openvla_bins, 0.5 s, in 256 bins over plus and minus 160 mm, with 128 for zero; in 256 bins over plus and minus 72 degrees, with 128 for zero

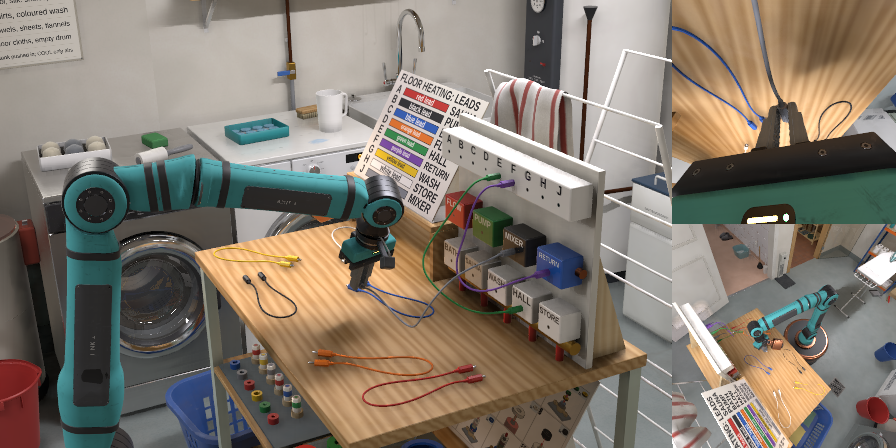R 49 124 1984, -18 76 63, -81 25 -54, 13. Camera 932, -4 -93 -37

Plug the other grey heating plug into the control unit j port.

146 93 49 133 167 138 1
